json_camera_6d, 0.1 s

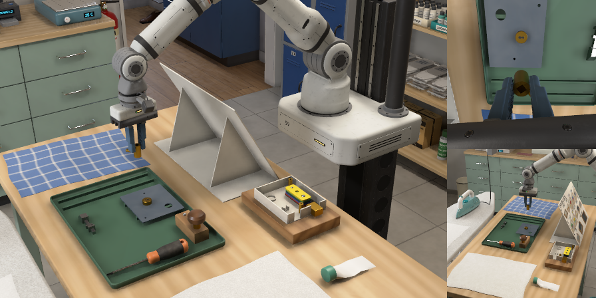R -225 -9 1625, 1 88 47, -79 30 -54, 19. Base. Camera 933, -2 -88 -47
{"arm": {"position": [-0.225, -0.009, 1.625], "rotation": [0.618, 0.364, -0.697, -0.786, 0.299, -0.541], "gripper": 0.019}, "base": [0.000, 0.000, 0.000]}

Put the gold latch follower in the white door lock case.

{"arm": {"position": [-0.183, 0.013, 1.580], "rotation": [0.881, 0.210, -0.424, -0.473, 0.417, -0.776], "gripper": 0.010}, "base": [0.000, 0.000, 0.000]}
